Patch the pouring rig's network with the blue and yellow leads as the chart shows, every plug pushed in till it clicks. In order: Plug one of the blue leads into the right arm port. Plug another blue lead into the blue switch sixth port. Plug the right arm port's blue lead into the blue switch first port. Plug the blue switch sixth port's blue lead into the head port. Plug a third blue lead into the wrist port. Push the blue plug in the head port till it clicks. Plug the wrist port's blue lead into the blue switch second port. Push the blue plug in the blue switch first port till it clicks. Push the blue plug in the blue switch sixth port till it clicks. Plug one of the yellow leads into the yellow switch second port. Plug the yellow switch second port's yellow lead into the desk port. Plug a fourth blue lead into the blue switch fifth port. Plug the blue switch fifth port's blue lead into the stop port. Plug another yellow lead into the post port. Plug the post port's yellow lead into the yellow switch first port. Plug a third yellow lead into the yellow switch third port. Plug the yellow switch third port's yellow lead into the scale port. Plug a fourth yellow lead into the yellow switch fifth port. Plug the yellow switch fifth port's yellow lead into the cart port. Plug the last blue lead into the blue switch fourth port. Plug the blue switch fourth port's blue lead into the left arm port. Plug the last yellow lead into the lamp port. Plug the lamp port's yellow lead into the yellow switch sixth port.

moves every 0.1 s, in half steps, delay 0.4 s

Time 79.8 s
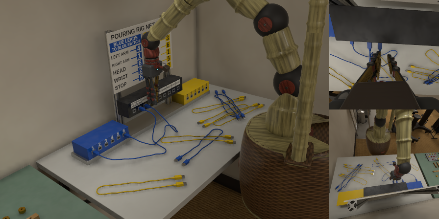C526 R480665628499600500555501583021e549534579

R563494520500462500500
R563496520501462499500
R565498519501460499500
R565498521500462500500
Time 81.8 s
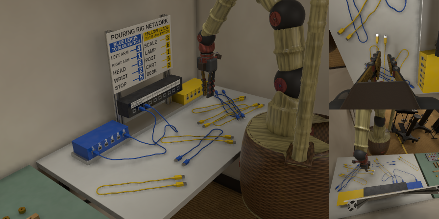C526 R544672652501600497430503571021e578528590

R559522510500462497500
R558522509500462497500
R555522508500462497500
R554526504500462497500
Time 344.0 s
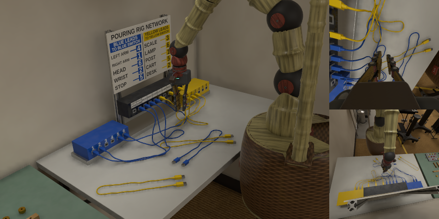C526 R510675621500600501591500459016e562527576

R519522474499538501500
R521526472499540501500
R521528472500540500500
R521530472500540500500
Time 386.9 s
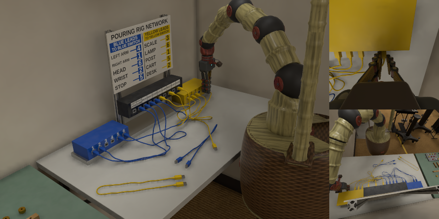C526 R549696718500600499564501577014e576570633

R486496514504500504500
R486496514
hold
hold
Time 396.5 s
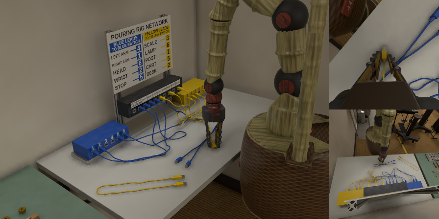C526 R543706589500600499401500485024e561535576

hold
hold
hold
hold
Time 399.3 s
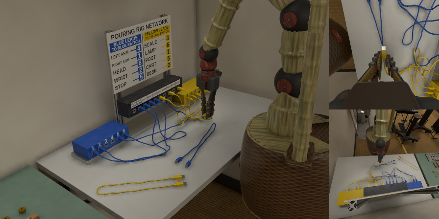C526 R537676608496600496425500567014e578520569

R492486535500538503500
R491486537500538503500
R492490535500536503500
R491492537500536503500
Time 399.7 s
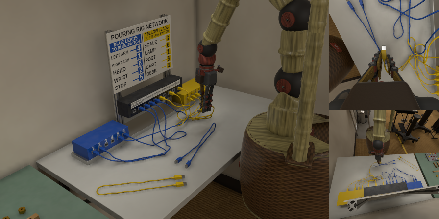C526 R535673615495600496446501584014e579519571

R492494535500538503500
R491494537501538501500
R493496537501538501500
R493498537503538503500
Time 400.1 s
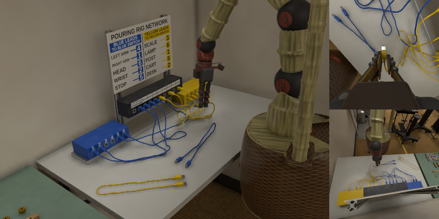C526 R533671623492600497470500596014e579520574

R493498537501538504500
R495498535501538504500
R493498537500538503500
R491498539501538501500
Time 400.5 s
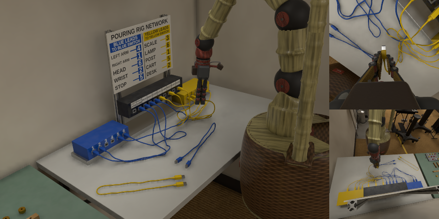C526 R531671630491600499497501600014e578521577

R489500541501538501500
R483498546503538503500
R479500550503536503500
R470502553501532501500
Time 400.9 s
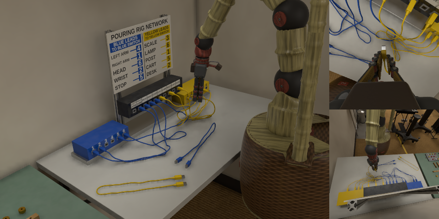C526 R529671639488599502524500597014e577523581

R466508551501526501500
R461510549503520500500
R458510546503516500500
R455504543503512500500
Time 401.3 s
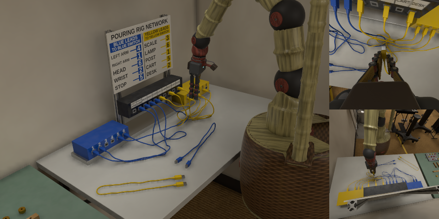C526 R526671648488599506549500587014e574525586

R456500541501508501500
R464498532
R474496522501502501500
R487496510
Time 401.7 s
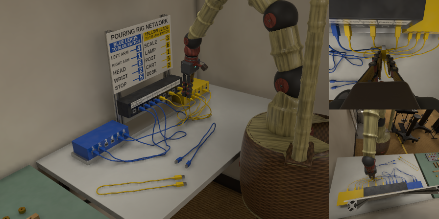C526 R518674659490599508562500579014e568531593

hold
hold
hold
hold
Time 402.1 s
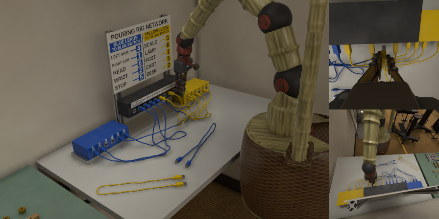C526 R510675666490599509565500576014e564536597

hold
R500494497
R500494494
hold
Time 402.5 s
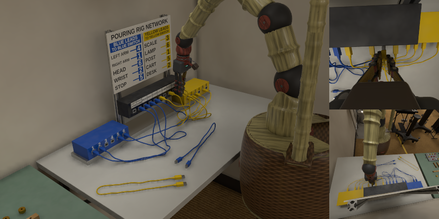C526 R509675667490599509565500576014e564536597

hold
R501496499
hold
hold
hold
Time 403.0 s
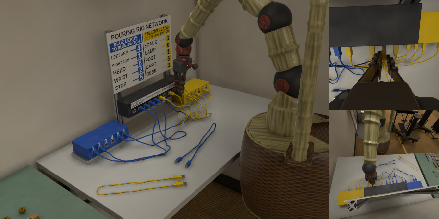C526 R509674666490599509565500576014e563536597

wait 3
R500496500
R500494500500502500500
R499494501
hold
R497496500
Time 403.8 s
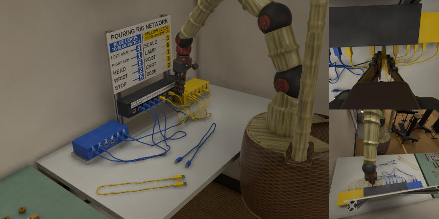C526 R509674667490599509565500576014e564536597

R496496501
R494496503
R494496503
R494496503500500500500
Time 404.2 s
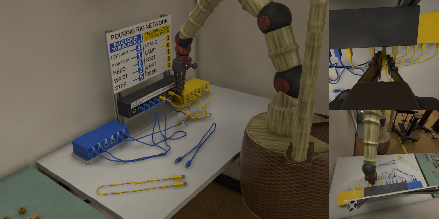C526 R509674667490599509566500575014e563536597

R496496504
R497496503
R497496503
hold
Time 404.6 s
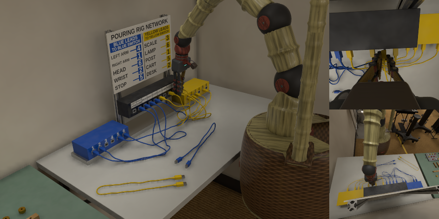C526 R508674668490599509566500575014e563537598

hold
R494498503
R491498505501500501500
R490498507
R487498510503500503500
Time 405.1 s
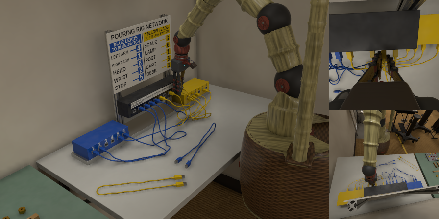C526 R507674668490599508566500576014e562537598

R487498510
R487498510503500503500
R486498511
R484498512504500504500
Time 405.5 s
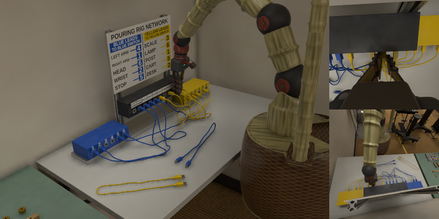C526 R506674669490599509566500576014e562538599

hold
hold
hold
hold
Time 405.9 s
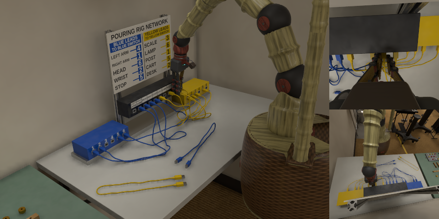C526 R506674669490599508566500576014e561539599

R491492508504500504500
R497492503503500503500
R501492499
R506490494501500501500
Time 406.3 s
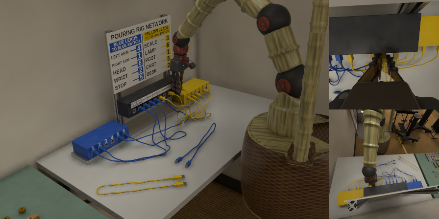C526 R506675669490599508565500576013e561539600

R507490493
hold
hold
R504490496
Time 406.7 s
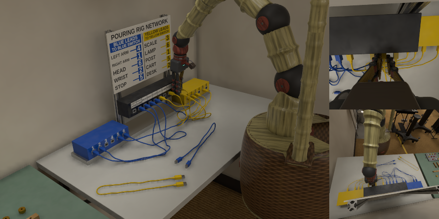C526 R506675669490599508565500576013e561538599

R501490499501500501514
R501490499501500501508
hold
hold
hold
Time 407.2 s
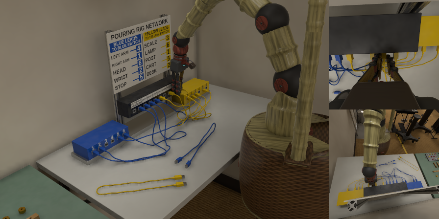C526 R506675669490599508565500576013e562537599

hold
hold
R499500499
hold
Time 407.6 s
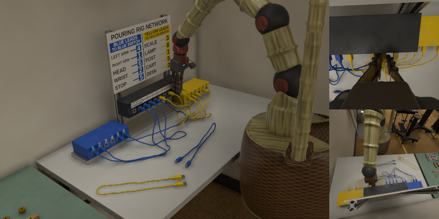C526 R506674669490599508565500576016e562538599

hold
hold
hold
hold
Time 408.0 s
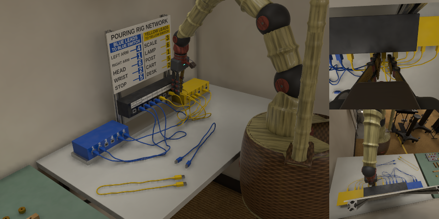C526 R506674669490599509565500576021e562538599

R501496499500500500487
hold
hold
hold
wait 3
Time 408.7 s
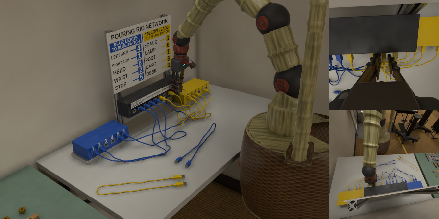C526 R506674669490599508565500576021e562538599

hold
hold
hold
hold
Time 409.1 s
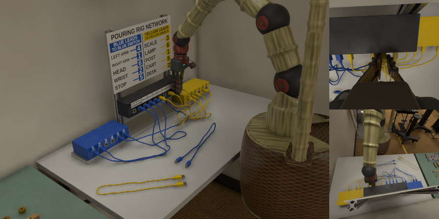C526 R506674669490599508565500576014e562538599

hold
R499496499
R497496500501502501500
R494496503
R491496505503500503500
R488496508
R486496511
R484496512503500503500
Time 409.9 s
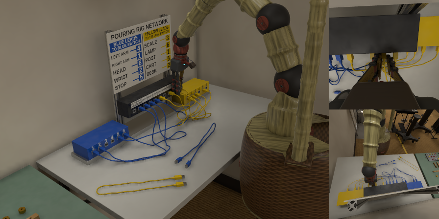C526 R506674669490599508565500576014e562538599

R484496512504500504500
hold
R484494512
hold
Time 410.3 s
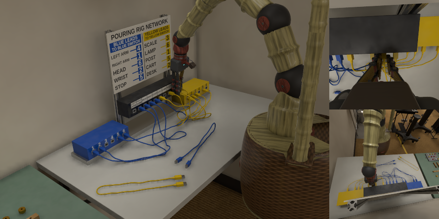C526 R506674669490599508565500576014e561539599

hold
R490492510504500504500
R496492504
R500492500503500503500
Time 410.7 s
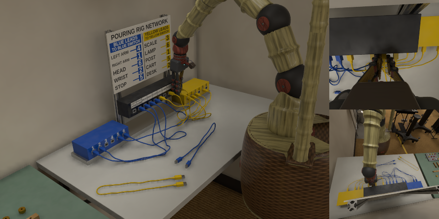C526 R506674669490599508565500576013e561539600

R504492496
R504490496501500501500
hold
hold
hold
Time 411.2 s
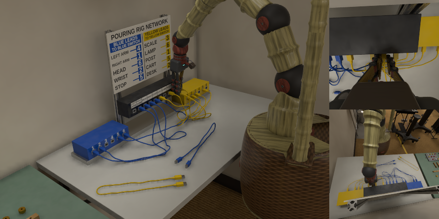C526 R506674669490599508565500576013e561539599

hold
R500492497
R499492499501502501514
R499492499501502501507
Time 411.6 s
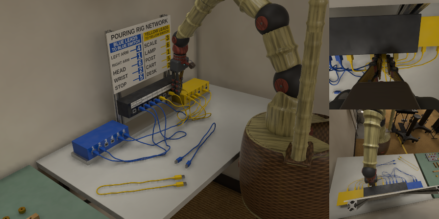C526 R506674669490599508565500576013e562538599

hold
hold
hold
hold
hold
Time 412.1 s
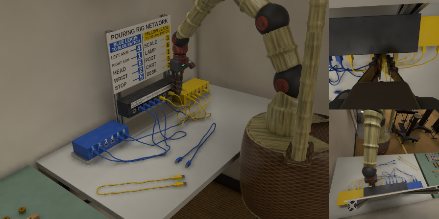C526 R506674669491599508566500575013e561538599

hold
hold
hold
hold
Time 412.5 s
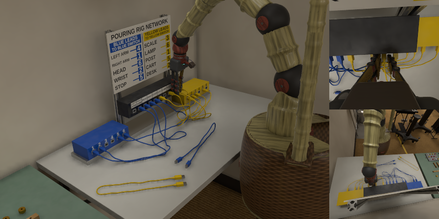C526 R506674669490599508566500575021e562538599

hold
R506480494
R510462490500498500500
R523448478499496499500
R538450461497494497500
R548462449494492494500
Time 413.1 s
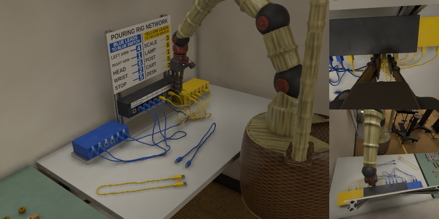C526 R506674669490599509566500575021e562538599

R552478442495490491500
R551494438495490491500
R550504436493490493500
R548510435493490493500
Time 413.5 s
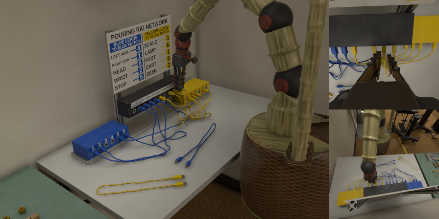C526 R510666666490599508564500577021e566532594

R548514435496490493500
R547518433497492494500
R546522435496492496500
R545524438497492497500
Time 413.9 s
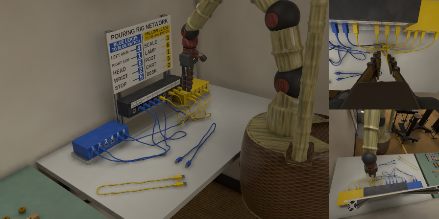C526 R521664654495600504558500581021e571526587

R544526439497492497500
R544528439499492499500
R541530439499492499500
R540534440500492500500
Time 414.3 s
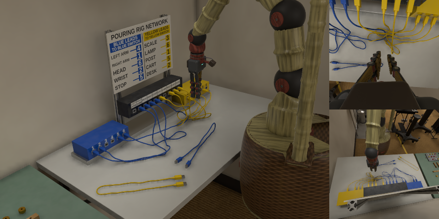C526 R530668641498600501553500585021e575523582

R537540443500492500500
R532550453500494500500
R529556464
R520550478
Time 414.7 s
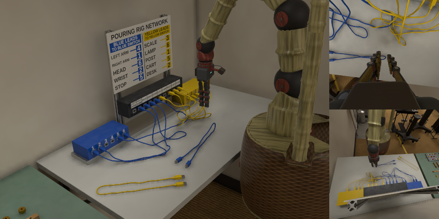C526 R539675629499600500548500588021e577522578

R512538489
R504522496
R499512501
R494508506
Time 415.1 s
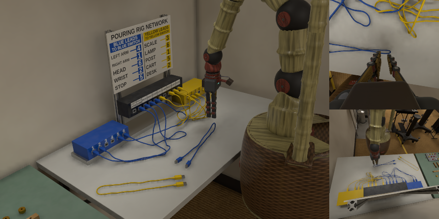C526 R546685620499600500544500590021e576524579

R488512508
R487514510500498500500
R487512510
R486510511
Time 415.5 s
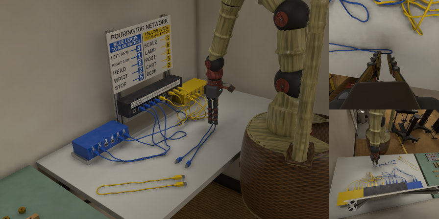C526 R547691619500600500545500590021e574528583

R486508511
R486510511
R487508512
R487510510
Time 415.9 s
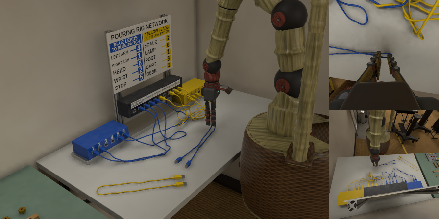C526 R544694621500600500544500590021e571531586

R487512510
R487514510
R490514510
R491514508
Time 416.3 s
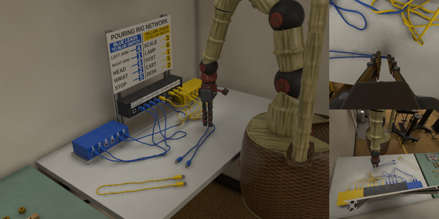C526 R541697623500600500544500590021e569533588

R491514505
R494512503
R496508501
R499502501
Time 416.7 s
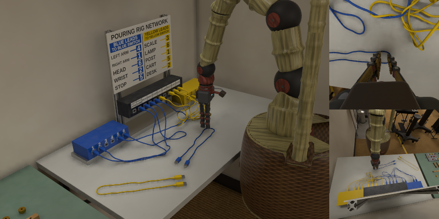C526 R538700626500600500544500590021e566536591

hold
hold
hold
hold
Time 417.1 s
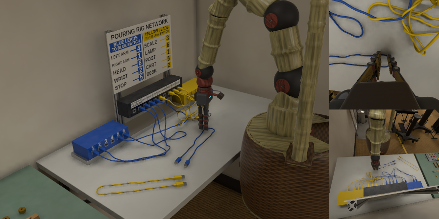C526 R536703627500600500544500590021e564539593

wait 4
R499478496500496500504
R497458491500488500500
R491450484501478501500
R485460473500468500500
R476472460500462500500
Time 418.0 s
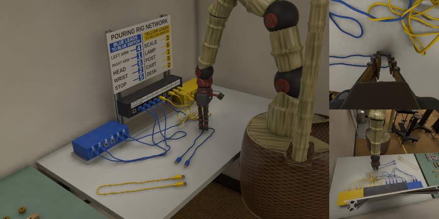C526 R536704627500600500544500590021e564539593

R469480453500460500497
R468486443500462500500
R468488437500462500500
R465490434500462500507
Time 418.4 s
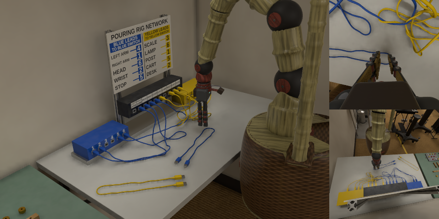C526 R535697625499600500534500594025e566534587

R465490434499462501500
R466494435497462500500
R468494437499462501500
R469496438499460501500
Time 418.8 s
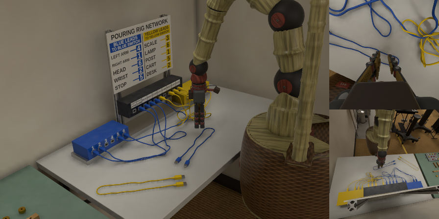C526 R528693613500600501503499600023e563531580

R469500438499460501500
R472504438499462501500
R472506438499462501500
R472508438497462500500
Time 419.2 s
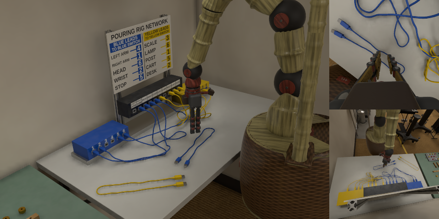C526 R521692600500600500476500597022e560530572

R473512440497462500500
R473516443499462501500
R475516444499462501500
R474518447499462501500
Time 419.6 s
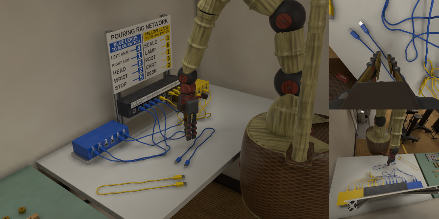C526 R515693587500600501451499587022e556530565

R476520454499462501500
R480520467499470501500
R486516480499478501500
R495508491
